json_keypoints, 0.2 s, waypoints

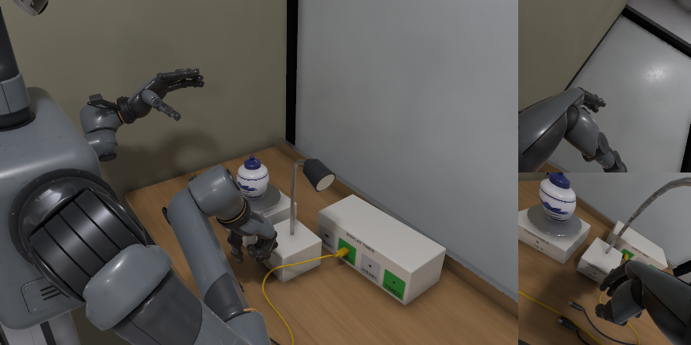R 398 -21 106, -17 10 -98, 98 -6 -18, 25, tips 17 33 123, 26 74 125, 6 74 125, -12 33 68. L 432 279 356, 58 -81 -5, -71 -48 -51, 96, tips 17 13 122, 29 -106 123, 6 -107 125, -18 -107 121. Base. Camera 13 -675 766, 46 72 -52, 83 -55 -2
{"right": {"points": [418.0, -32.4, 224.0, 375.7, -19.3, 110.2, 419.8, -22.1, 102.4], "thumb": [16.6, 33.0, 123.2], "index": [26.0, 74.3, 125.0], "middle": [5.6, 74.3, 124.7], "ring": [-12.4, 32.9, 68.0]}, "left": {"points": [362.5, 376.3, 362.2, 390.9, 251.1, 326.1, 473.5, 306.5, 385.8], "thumb": [16.9, 12.7, 122.0], "index": [29.1, -106.0, 123.5], "middle": [5.6, -106.9, 124.6], "ring": [-18.0, -107.0, 121.0]}, "base": [0.0, 0.0, 0.000]}

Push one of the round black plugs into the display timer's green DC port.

{"right": {"points": [412.3, -21.0, 215.6, 371.7, -17.2, 100.6, 416.3, -17.7, 93.6], "thumb": [16.8, 33.1, 123.2], "index": [25.9, 74.9, 125.3], "middle": [5.6, 74.4, 124.6], "ring": [-12.2, 33.0, 68.0]}, "left": {"points": [362.5, 376.2, 362.4, 390.8, 251.1, 326.1, 473.5, 306.3, 385.8], "thumb": [16.8, 12.6, 122.0], "index": [29.1, -105.9, 123.5]}}
